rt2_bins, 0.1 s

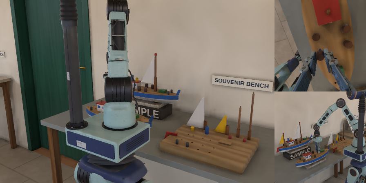R 357 298 110, 0 0 -100, 100 0 0, 23. Base. Camera -812 -680 609, 79 55 -26, 57 -82 -1

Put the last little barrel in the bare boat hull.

0 127 128 123 128 128 128 231 128 128 128
